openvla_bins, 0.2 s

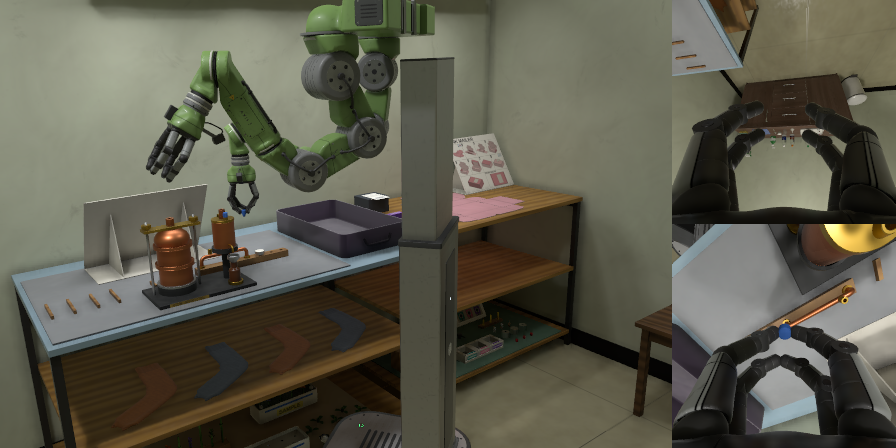R -306 -52 1990, 4 96 27, -99 6 -8, 9, tips 18 -11 146, 18 14 146, -18 1 143, -18 -11 144. L -381 -117 1296, -49 87 -1, 42 22 -88, 45, tips 18 31 146, 18 -31 147, -18 -31 147, -18 31 146. Base. Camera 1454, -4 -96 -26

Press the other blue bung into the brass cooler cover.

105 117 95 126 90 117 0 128 128 128 128 128 128 128 128 128 128 128 128 128 128 128 128 128 128 93 128 128 128 128 128 128 128 128 128 128 128 128 128 128 128
